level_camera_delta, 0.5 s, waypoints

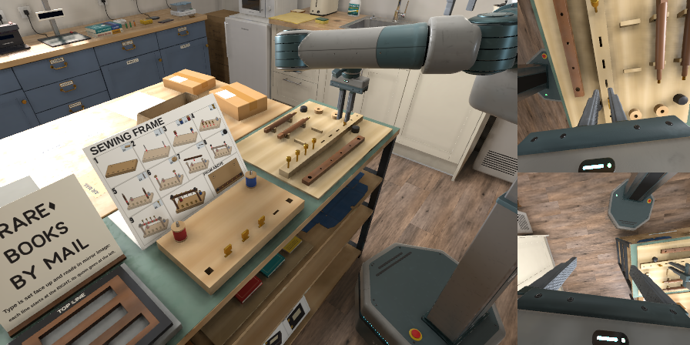R 734 249 1274, 0 100 0, -85 0 -53, 128. L 320 586 1091, 0 100 -1, -75 0 66, 21. Base. Camera 679, -1 62 79, 100 2 0

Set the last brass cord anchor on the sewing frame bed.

R501500500 L526503539501500500500 B500500500
